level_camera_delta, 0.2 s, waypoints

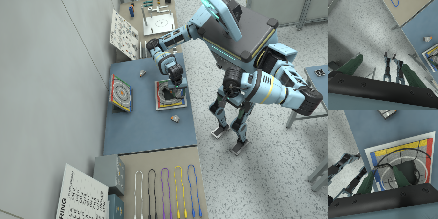R -93 1240 1004, 0 100 0, -100 0 -6, 53. L 159 985 685, 0 100 0, -65 0 76, 110. Base. Camera 2158, -12 80 58, 99 15 0

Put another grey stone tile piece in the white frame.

R500508500500501500490 L500500499499500501500
